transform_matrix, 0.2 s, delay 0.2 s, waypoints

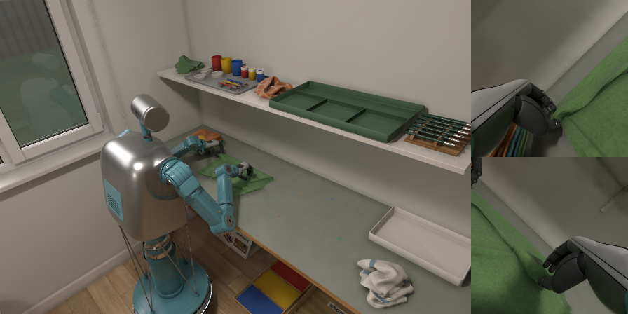R 542 -149 841, 41 2 -91, 91 5 41, 18, tips 15 30 124, 21 63 126, 4 63 125. L 613 179 829, 37 -3 -93, -93 8 -37, 19, tips 15 -29 125, 21 -64 126, 4 -64 126. Base. Camera -426 -1248 1875, 54 66 -52, 74 -67 -9
right matrix: -0.052 0.911 0.409 0.542 0.999 0.047 0.023 -0.149 0.002 0.409 -0.912 0.841; gripper: 0.018; thumb: 0.015 0.030 0.124; index: 0.021 0.063 0.126; middle: 0.004 0.063 0.125
left matrix: -0.083 -0.926 0.368 0.613 -0.997 0.075 -0.035 0.179 0.005 -0.370 -0.929 0.829; gripper: 0.019; thumb: 0.015 -0.029 0.125; index: 0.021 -0.064 0.126; middle: 0.004 -0.064 0.126
base: 0.000 0.000 0.000

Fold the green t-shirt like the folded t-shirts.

right matrix: -0.051 0.947 0.318 0.531 0.999 0.048 0.019 -0.149 0.003 0.318 -0.948 0.864; gripper: 0.034; thumb: 0.015 0.022 0.124; index: 0.021 0.072 0.126; middle: 0.004 0.072 0.125
left matrix: -0.083 -0.955 0.284 0.602 -0.997 0.079 -0.024 0.176 0.001 -0.286 -0.958 0.850; gripper: 0.033; thumb: 0.015 -0.022 0.125; index: 0.021 -0.072 0.126; middle: 0.004 -0.072 0.126
base: 0.001 0.000 0.000
